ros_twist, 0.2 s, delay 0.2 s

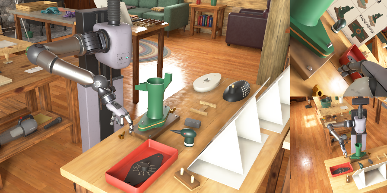R 451 -243 58, 0 0 -100, 94 33 0, 81, tips 13 -10 103, 19 89 104, 5 90 105, -8 34 56. Base. Camera 1395 -892 712, -71 58 -41, 63 78 2

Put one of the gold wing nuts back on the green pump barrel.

twist: {linear: {x: 0.000, y: 0.000, z: -0.055}, angular: {x: 0.01, y: 0.04, z: 0.09}}
gripper: {position: 0.056}
thumb: {thumb_x: 0.000, thumb_y: 0.037, thumb_z: -0.003}
index: {index_x: 0.000, index_y: -0.034, index_z: -0.003}
middle: {middle_x: 0.000, middle_y: -0.032, middle_z: 0.000}
ring: {ring_x: 0.000, ring_y: 0.000, ring_z: 0.000}
cmd_vel: {linear: {x: 0.000, y: 0.000}, angular: {z: 0.00}}
